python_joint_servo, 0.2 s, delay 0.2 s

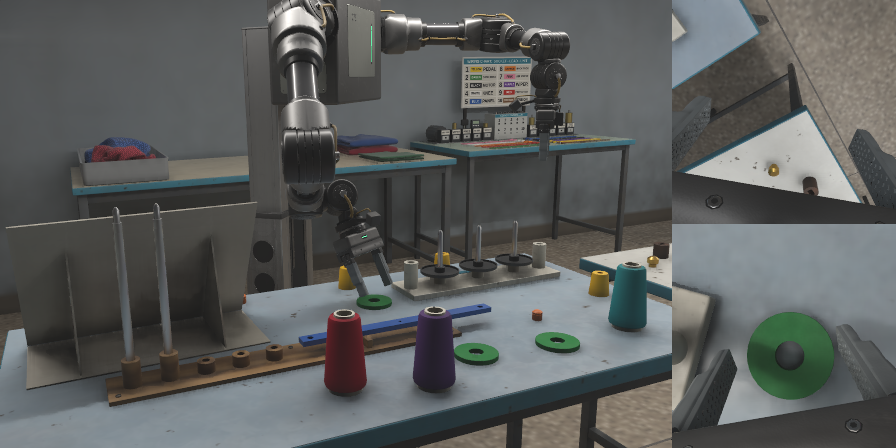R joints 28 44 -128 119 84 -71 -125, 258 -312 43, 43 -14 -89, -33 -94 -1, 80. L joints 90 31 -102 84 -78 1 144, 573 263 273, 0 0 -100, 0 100 0, 110. Torso joints 885. Camera 649 -1589 485, -34 91 -22, 94 35 -2
right.servo_j([0.497, 0.771, -2.227, 2.077, 1.459, -1.240, -2.178])
right.gripper.move(0.080)
left.servo_j([1.576, 0.533, -1.780, 1.470, -1.367, 0.026, 2.511])
left.gripper.move(0.110)
torso.move(0.885)

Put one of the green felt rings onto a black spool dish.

right.servo_j([0.455, 0.791, -2.157, 2.050, 1.339, -1.223, -2.107])
right.gripper.move(0.096)
left.servo_j([1.576, 0.532, -1.780, 1.469, -1.366, 0.026, 2.509])
